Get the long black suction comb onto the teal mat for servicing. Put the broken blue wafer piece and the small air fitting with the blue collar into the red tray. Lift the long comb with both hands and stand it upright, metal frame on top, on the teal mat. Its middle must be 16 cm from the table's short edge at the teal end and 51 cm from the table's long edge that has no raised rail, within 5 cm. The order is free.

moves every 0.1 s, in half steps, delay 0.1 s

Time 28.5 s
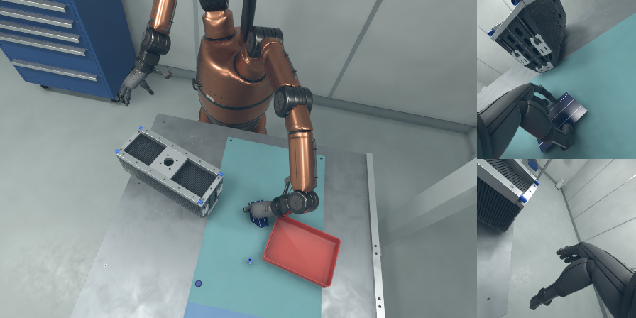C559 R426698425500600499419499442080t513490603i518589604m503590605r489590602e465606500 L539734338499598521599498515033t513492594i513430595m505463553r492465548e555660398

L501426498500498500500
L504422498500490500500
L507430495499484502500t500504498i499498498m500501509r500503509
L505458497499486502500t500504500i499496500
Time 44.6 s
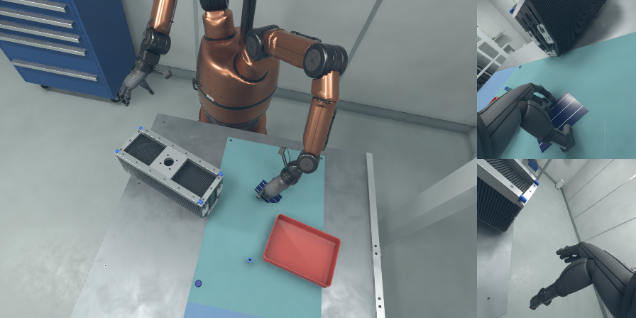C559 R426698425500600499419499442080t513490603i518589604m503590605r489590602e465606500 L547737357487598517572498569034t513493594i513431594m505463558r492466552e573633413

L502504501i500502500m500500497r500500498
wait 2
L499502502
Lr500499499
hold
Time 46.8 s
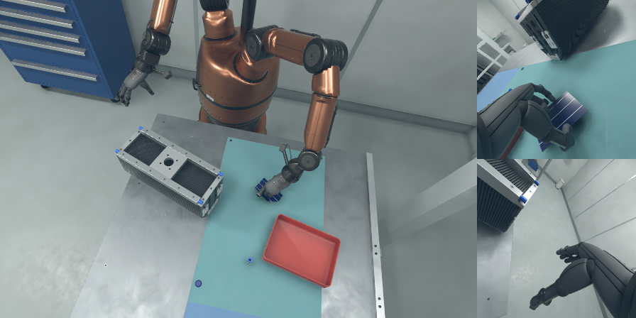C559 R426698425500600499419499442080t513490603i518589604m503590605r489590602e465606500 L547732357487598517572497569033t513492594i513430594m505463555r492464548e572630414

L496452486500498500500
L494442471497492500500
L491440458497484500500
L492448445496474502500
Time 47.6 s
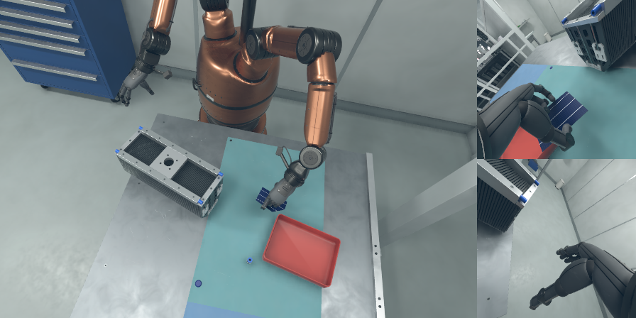C559 R426698425500600499419499442080t513490603i518589604m503590605r489590602e465606500 L545714338482598508551502586033t513492594i513430594m505463555r492464548e565623415

L521500423493466502500
L532508427493466502500
L539514431493466502500
L544520437493466502500
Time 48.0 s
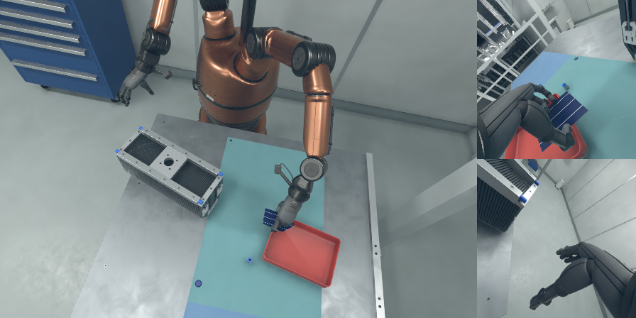C559 R426698425500600499419499442080t513490603i518589604m503590605r489590602e465606500 L551715321479598499527507596033t513492594i513430594m505463555r492464548e563630410

L547526443492464501500
L550534448492466501500
L552540455493468502500
L549550465494474500500
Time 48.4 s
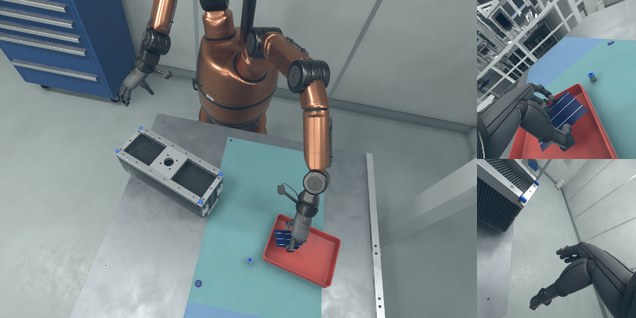C559 R426698425500600499419499442080t513490603i518589604m503590605r489590602e465606500 L561721309480597489502512599033t513492594i513430594m505463555r492464548e562640405

L539554476497482500500
L527550487497490500500
L515540492
L505526497
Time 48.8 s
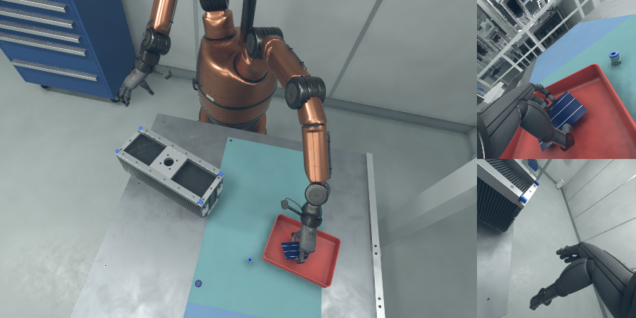C559 R426698425500600499419499442080t513490603i518589604m503590605r489590602e465606500 L569733304481597484490514599033t513492594i513430594m505463555r492464548e563653401

L500512500
hold
hold
hold
L500500500t501498500i500502500
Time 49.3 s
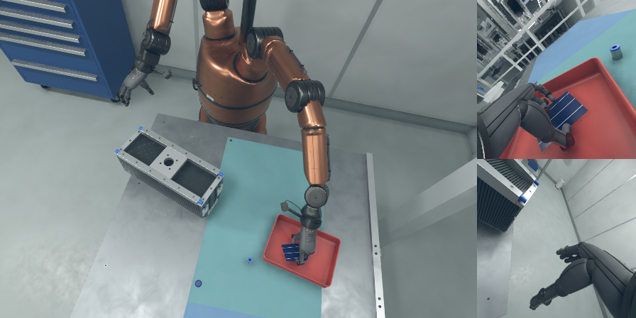C559 R426698425500600499419499442080t513490603i518589604m503590605r489590602e465606500 L569735304481597484490514598033t513492594i513430594m505463555r492464548e563656401

L500498500t499500500i500501500
L500494500t500501502i500498503
L499488502t499504505i500496505
L499474502t500505507i500493508m500500502r500501502
L500458500t500505505m500500505r500501504
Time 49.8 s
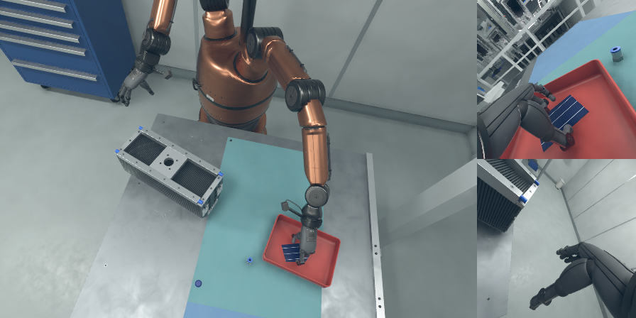C559 R426698425500600499419499442080t513490603i518589604m503590605r489590602e465606500 L569733304481597484490514598037t513494597i513427597m505463555r492464548e563655401

L500446500i499496503m500500505r500502505
L502448501t500503501i500499501m500500505r500501505
L500466500
Lm500500502r500500503
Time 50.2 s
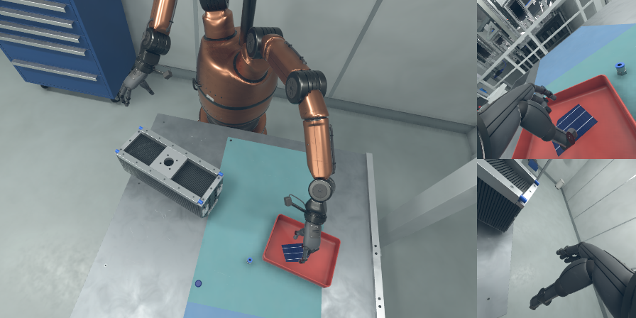C559 R426698425500600499419499442080t513490603i518589604m503590605r489590602e465606500 L569723304481597484490514598044t513499601i513422602m505463560r492466553e562648402

L500498500
Lm500500501
hold
Lt500501501i500498501m500500504r500500501
Lt500504502i502495502m499496519r500501511
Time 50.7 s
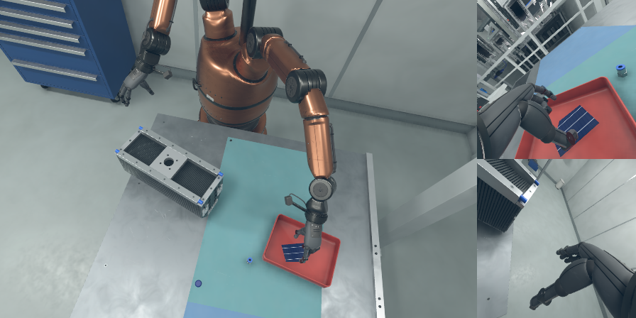C559 R426698425500600499419499442080t513490603i518589604m503590605r489590602e465606500 L569722304481597484490514599045t513500601i513422602m505463562r492466556e562647402

Lt500507502i503492502m498476537r499490534
Lt501508502i504494502m498456538r497463545
Lt500507500i503495500m499456524r498448535
Lm500471509r499456515
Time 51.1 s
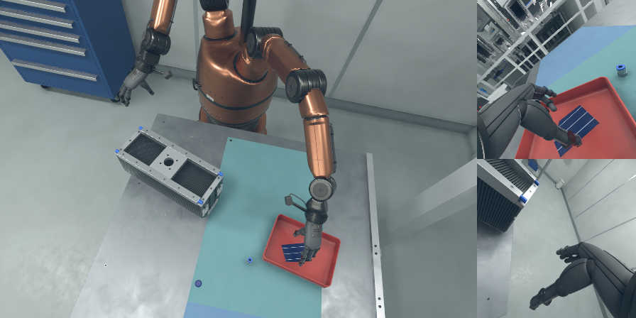C559 R426698425500600499419499442080t513490603i518589604m503590605r489590602e465606500 L569722304481597484490514599072t513508604i516413605m503435603r490449597e562647402

Li501499500m500483500r500476501
Lr500488498
hold
hold
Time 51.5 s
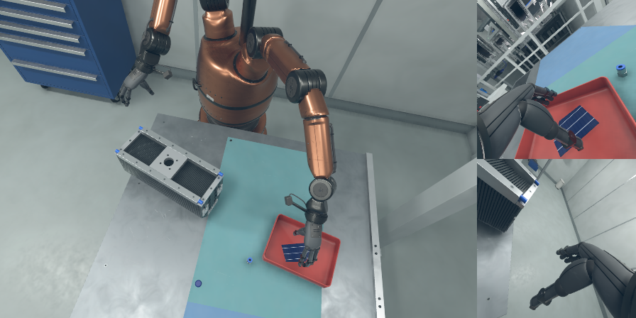C559 R426698425500600499419499442080t513490603i518589604m503590605r489590602e465606500 L569722304481597484490514599081t512511603i518412605m503411605r489412603e562647402

hold
hold
L493490499t500496501i500502501m500502500r500502500
L481478497500500497500t500483501i500512501m500512500r500512500
L461468493498504493500
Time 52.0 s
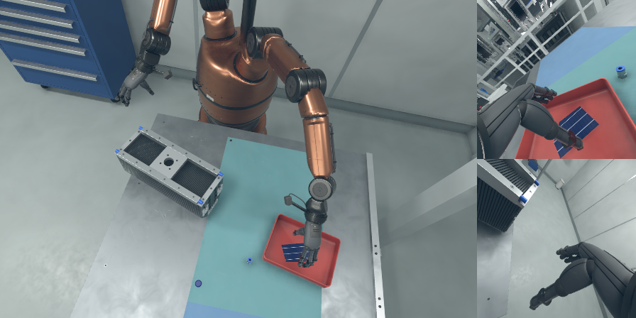C559 R426698425500600499419499442080t513490603i518589604m503590605r489590602e465606500 L568721303481597484490514598081t512509604i518413605m503411605r489411602e561647402

L441464489495506490500t500487500i500511500m500512500r500511500
L419474483494508489500t500490500i500509499m500512500r500512500
L408486481493508486500i500509500m500511500r500511500
L405502479493510483500t500494500i500501500m500501500r500506500
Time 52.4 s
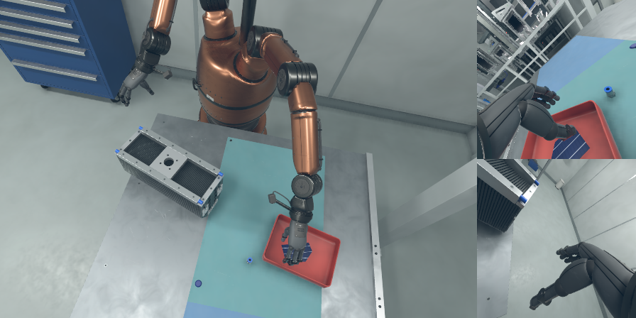C559 R426698425500600499419499442080t513490603i518589604m503590605r489590602e465606500 L554715300487597481496518598051t513491604i518428605m503427605r489427602e554641402

L406514480492510485500t500498500i500504500m500504500r500504500
L418528482493508486500t500497500i500502500m500501500
L432536486494506489500t500501500m500504500
L455534490497504495500t500496500m500501500
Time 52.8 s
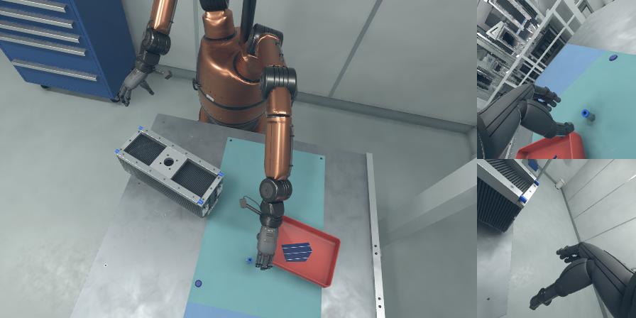C559 R426698425500600499419499442080t513490603i518589604m503590605r489590602e465606500 L536719296497597477505523597042t513487604i518433605m503432605r489433602e540644399

L478524494500502497500t500501500m500502500
L493512499m500501500
hold
hold
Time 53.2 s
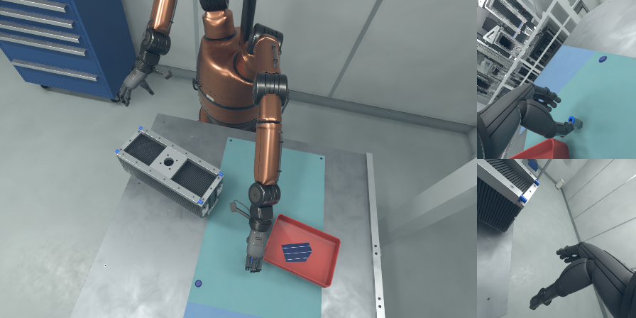C559 R426698425500600499419499442080t513490603i518589604m503590605r489590602e465606500 L531724295498597477507523597042t512487604i518433606m503433605r489433602e535649398

L500498500
hold
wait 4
L502512501497500500500t500495500i500505500m500505500r500505500
L504526501
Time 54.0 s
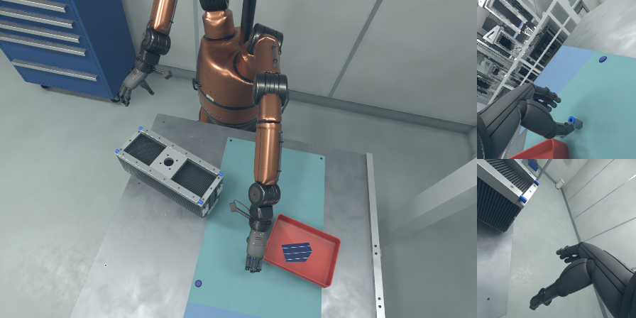C559 R426698425500600499419499442080t513490603i518589604m503590605r489590602e465606500 L531724295498597476507524597042t512488604i518433606m503433605r489433602e535649398

L504534501i500505500m500505500r500505500
L500534500t500496500i500506500m500505500r500505500
L500524500t500496500i500506500m500505500r500506500
L500512500t500496500i500506500m500505500r500505500
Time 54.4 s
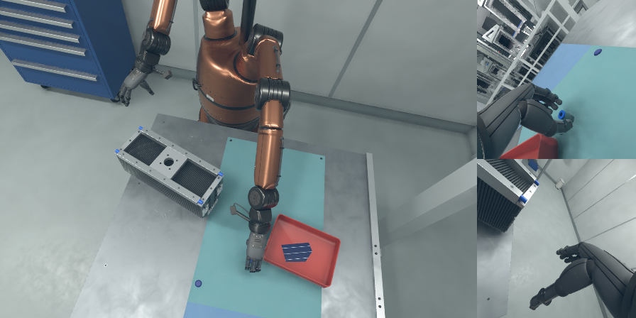C559 R426698425500600499419499442080t513490603i518589604m503590605r489590602e465606500 L532731295498597476507524597030t513482604i518440606m503440605r489440602e538654397

L500504500t500496500i500506500m500505500r500506500
Lt500496500i500506500m500505500r500506500
Lt500496500i500506500m500505500r500506500
Lt500495500i500506500m500505500r500506500
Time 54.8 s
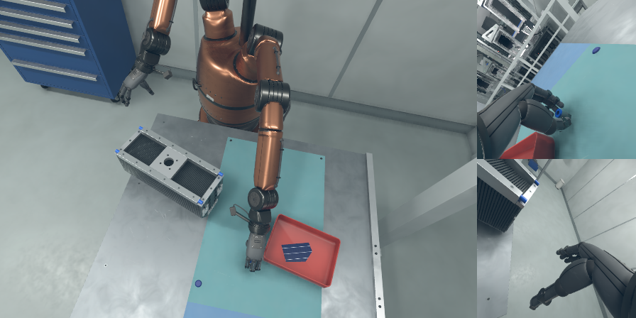C559 R426698425500600499419499442080t513490603i518589604m503590605r489590602e465606500 L532732295498597476507525597019t513478605i518447606m503446605r489447602e538655396

Lt500495500i500506500m500505500r500506500
Lt500495500i500507500m500506500r500506500
Lt500499500i500507500m500506500r500506500
Lt500496499i500503499m500501499
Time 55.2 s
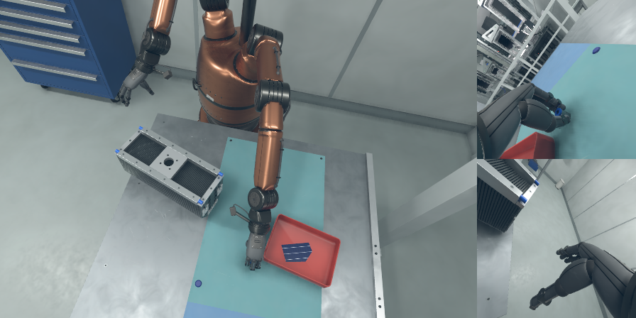C559 R426698425500600499419499442080t513490603i518589604m503590605r489590602e465606500 L532732295498597475507525597010t513474605i518453607m503451606r489454603e538655396

L499500502500502500500t500492498i500503498
Li500501498
L503500500t501494498i500499499m500501499
L501498498
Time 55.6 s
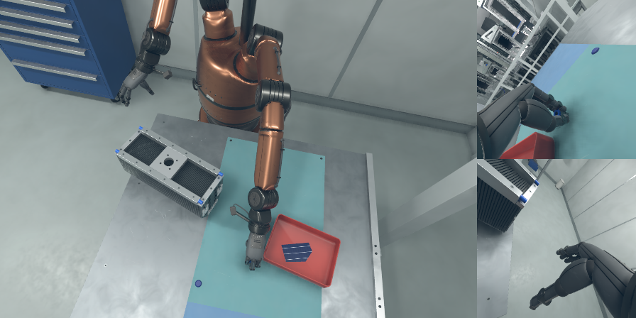C559 R426698425500600499419499442080t513490603i518589604m503590605r489590602e465606500 L531732295498597476507525597007t512472605i518456606m503450606r489457603e539655396

L500488500t501497499m501504499
L500472503i500501500r500501500
L505444504500502500500
L515424507500508500500
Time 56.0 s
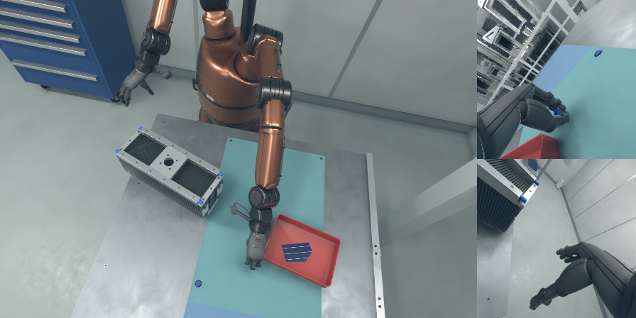C559 R426698425500600499419499442080t513490603i518589604m503590605r489590602e465606500 L532728295498597476508525597007t513472604i518455605m504451606r489458603e539653397

L538426517500518500500
L562444527500526500500
L576474534502532501500e603482525
L582504537502534501500t499496499m500503498e599510523
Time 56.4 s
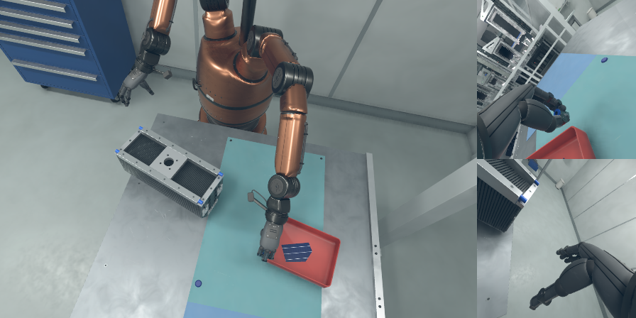C559 R426698425500600499419499442080t513490603i518589604m503590605r489590602e465606500 L541714299495597476522525594007t513473604i518455605m504451606r489458603e550642401

L566540528500528500500t499494499i499502499m500504498r500501500e582540512
L544568519500520500500
L519572509500512500500
L506562502
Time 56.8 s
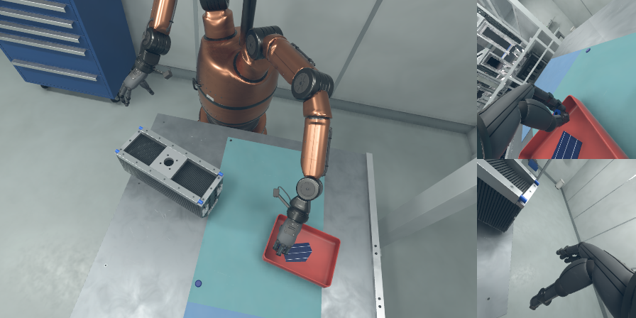C559 R426698425500600499419499442080t513490603i518589604m503590605r489590602e465606500 L553724305490597478539524589007t513472605i517456605m504451605r489459603e567649404

L500538500t500495499i500501500
L502516501t500496499
hold
Lm500503499
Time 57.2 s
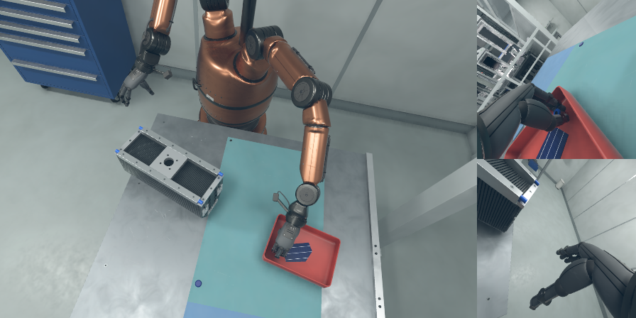C559 R426698425500600499419499442080t513490603i518589604m503590605r489590602e465606500 L554731305490597477540525588007t513472605i517455605m503451605r489459603e569656403

L500502500m500504499
hold
Rt500505501i500495501m500494500r500494500 Lt500497499m500503499
R503496497500498500500t500512501i500488501m500488500r500488500 Lt500499500i500501500m500501500
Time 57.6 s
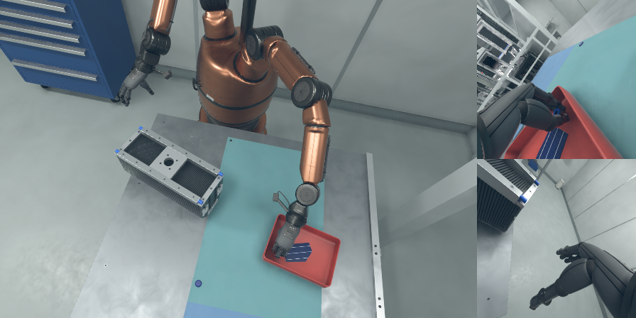C559 R426698425500600499419499442080t513490603i518589604m503590605r489590602e465606500 L554731305490597477540525589007t513472605i517455606m503451606r489459603e569656403

R504494493t500512501i500487501m500488500r500488500 L500500500t500501500i500499500m500499500r500499500
R507490485500494500500t500512500i500489500m500488500r500489500 L500496500t500504500i500497500m500497500r500496500
R511486478498490499500t500511500i500490500m500488500r500489500 L499488502t500506500i500494500m500495499r500494500
R515480471498488499500t500505500i500498500m500498500r500494500 L490470505t500517500i500480500m501486499r499477501
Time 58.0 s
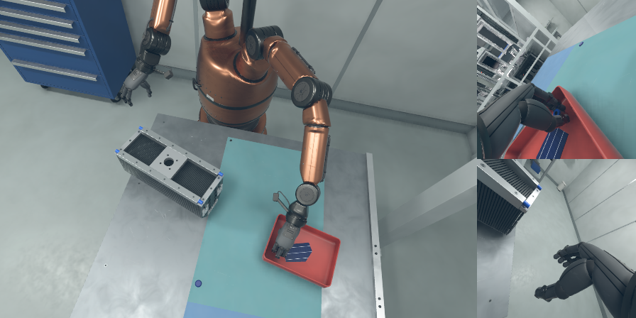C559 R427697422500600499421500439058t513504605i518574606m503575605r490575602e465606500 L554731305490597478540524589011t513474605i517453606m503448606r489457602e569656403

R519478466498486499500t501517498i500491499m500495499r500494500 L481450507t500515500i500482500m500486500r500474500
R521476460498484499500t500503500i500498500m500499500 L465432512503502500500t500511500i500484500m500488500r500480499
R521474457500484497500t501516498i500490499m500493499r500498500 L450422518506504500500t500504500
R522472456500482497500t499495500i500501500m500498500 L438422523508506499500i500497500
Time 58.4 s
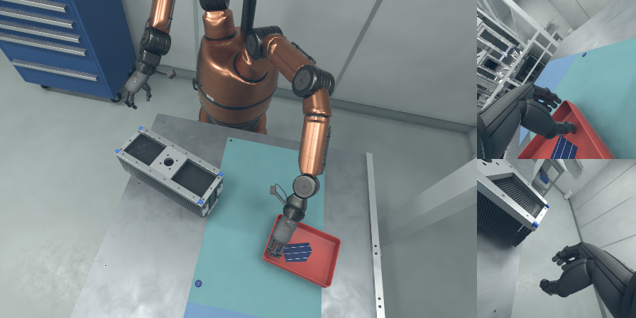C559 R431692414501600498428500431041t513515604i518567605m503570605r490568602e462608499 L548719307490597479540523588042t513489605i518434606m503434606r489433602e567647405

R522474456497482497500 L431428528510508498500
R524476454497482497500 L427434529510508498500
R525476453498482499500 L424438530510508498500
R524476454498482499500 L421442530510508498500r500501500
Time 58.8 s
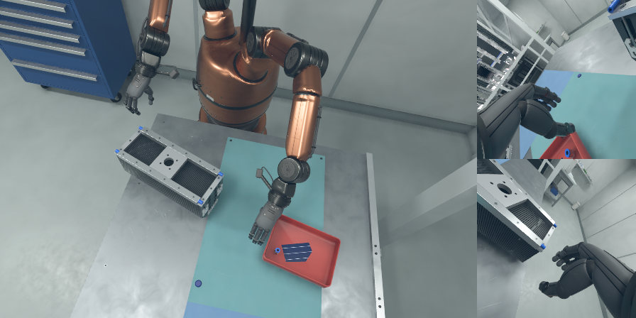C559 R436686404503600498438500422043t512512604i518567605m503568605r490568602e459611497 L532704313490599486546517587045t513489605i518432606m503432605r489431602e558631408

R525480453497482497500 L419444530508506497500
R525482453497482497500 L416446530508506497500
R525488453498482499500 L416448530510508498500
R525496453498484499500 L414454532510508498500
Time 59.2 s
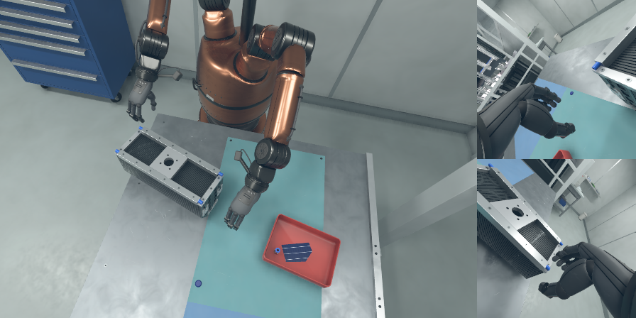C559 R441682394505600497449500414044t512511604i518568605m503568605r490568602e457616493 L514693319492599493551510586045t513489605i518432606m503432605r489432602e546621412

R522506456498486499500 L413458533510508498500
R519514463498488499500 L409464535510508498500
R515520471498490499500 L410474533508508497500
R511520478498494499500 L416494530507506498500
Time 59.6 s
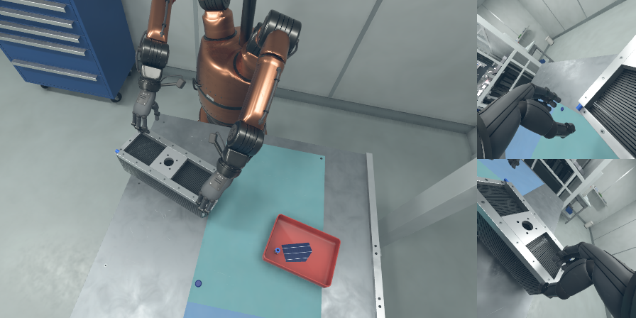C559 R446684385506600497458500409044t512511604i518568605m503568605r490568602e457624486 L495684326493600501556503583045t513489605i518432606m503432605r489432602e536616415

R509520487500496500500 L430512526506504500500
R507516492500498500500 L452522519
R503510497 L475522510
L490512505
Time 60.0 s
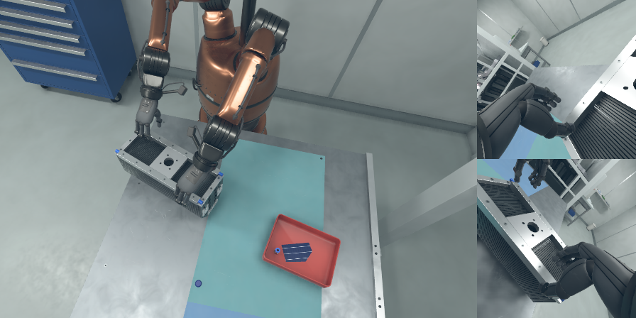C559 R447688382506600497460500408044t512511604i518568605m503568605r490568602e458628483 L482687331494600504558500582045t513489605i518432606m503432605r489432602e529616416

hold
hold
hold
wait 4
R491510508500502500500t501505500i500495500m500496500r500495500 L499514502501500498500t500495500i500506500m500505500r500505500
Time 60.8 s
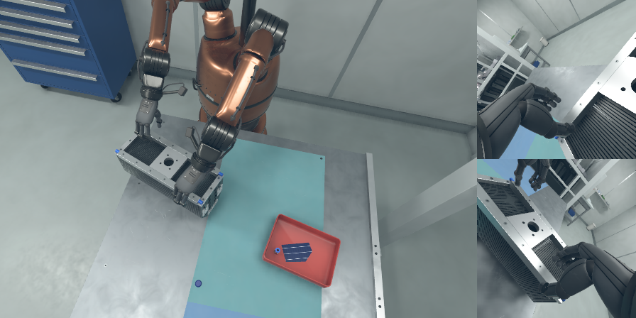C559 R447688382506600497460500408044t512511604i518568605m503568605r490568602e457628483 L481688332494600504558500582045t513489605i518432606m503432605r489432602e528616415

R482522511500504500500 L496530502
R484528510500504500500i500495500m500496500r500495500 L496540502t500495500m500505500r500505500
R493528505t500504500i500495500m500496500r500495500 L499540502t500495500i500507500m500505500r500505500
R497520503i500495500m500496500r500495500 L502526501t500495500i500507500m500505500r500505500
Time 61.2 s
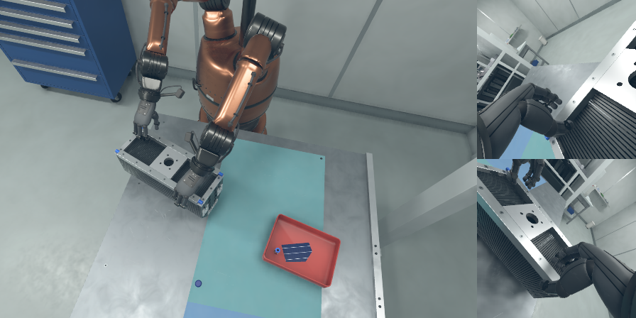C559 R445693384506600497458500409035t513515604i518563605m503564605r490563602e456628483 L480695332495600505558499582035t513485605i518438606m503437605r489437602e527618414

R499512502t500503500i500495500m500496500r500495500 L502514501t500495500i500507500m500506500r500505500
Rt500503500i500495500m500496500r500495500 Lt499494500i500507500m500506500r500505500
Rt500503500i500495500m500496500r500495500 L500506500i500507500m500506500r500505500
R501500498t500503500i500495500m500496500r500495500 Lt500493499i500507499m500506499r500505500
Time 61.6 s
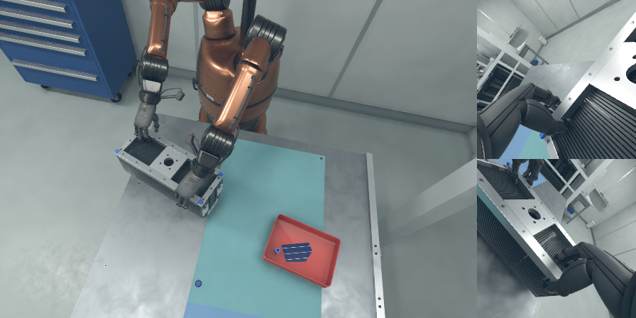C559 R444695384506600497458500409026t513519604i518557605m503559605r490557602e456629483 L481697332494600504558500582023t513481605i518447606m503444606r489443602e527619413

Rt500503500i500501500m500496500r500494500 Lt500492499i500508499m500506499r500505500
Rt500503501i500501500m500496501r500494500 Lt500496499i500502499m500505500r500505500
Rt500503501m500496501r500499500 Lt500497499m500504500r500505500
Rt500504500m500501500 Lm500504500r500505500
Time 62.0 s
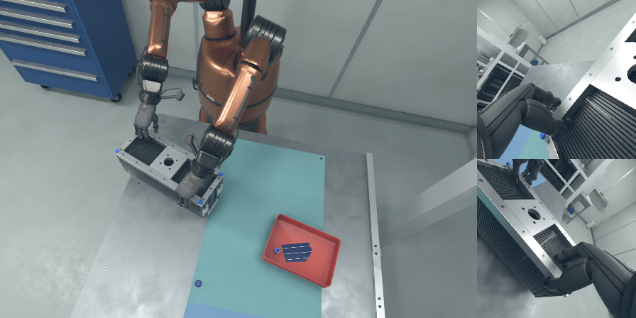C559 R444695384506600497458500409021t513522605i518557606m503555606r489552603e456629483 L481697332495600505558499582018t513480605i518450606m503451605r489449602e527619413

Rt500506500r500500499 Lt500490498i500506498m500501499r500507500
Rt500506500 Lt502476493i499514496m501504498
Rt500501500i500499500m500499500r500499499 Lt504464485i499520491m501508495r501505498
Rt501513496i500492498m500495499r500497499 Lt504462482i498522490m501509495r502507497
